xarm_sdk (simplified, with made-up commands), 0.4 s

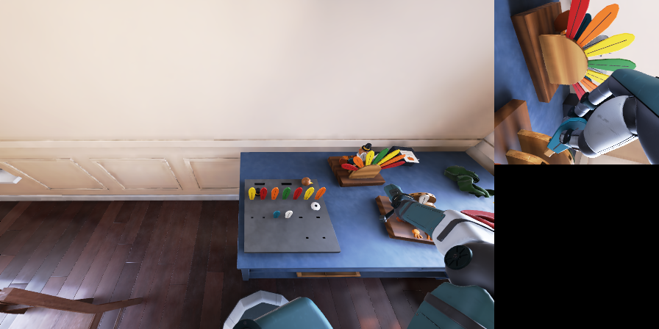R 719 352 188, 68 -18 -71, 32 94 7, 2, tips 15 36 124, 22 53 125, 4 54 125. Base. Head 70 50. Camera -34 245 855, 22 60 -77, 94 -34 0
arm.set_servo_cartesian([718.7, 352.1, 188.1, 174.7, 44.9, 157.4])
arm.set_gripper_position(15)
arm.move_thumb(15.2, 36.5, 124.0)
arm.move_index(21.7, 52.7, 125.5)
arm.move_middle(4.1, 53.6, 125.4)
base.move(0.0, 0.0, 0.0)
head.move(70.0, 50.1)

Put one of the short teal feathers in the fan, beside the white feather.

arm.set_servo_cartesian([770.6, 350.9, 169.1, 176.5, 48.2, 158.8])
arm.set_gripper_position(2)
arm.move_thumb(16.0, 45.7, 121.2)
arm.move_index(20.6, 47.0, 123.0)
arm.move_middle(4.3, 50.9, 124.1)
